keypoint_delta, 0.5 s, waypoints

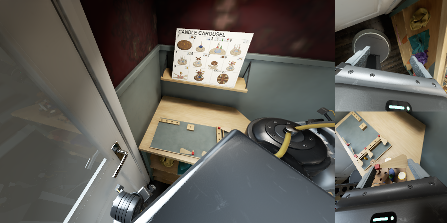R 630 526 362, -51 73 46, 70 3 71, 88. L -111 689 91, 9 97 24, 72 -23 66, 110. Base. Head -38 47. Camera 749, 0 73 69, 100 0 0

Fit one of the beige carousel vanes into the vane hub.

R510525498502499507494493502 L500500500 B500500500
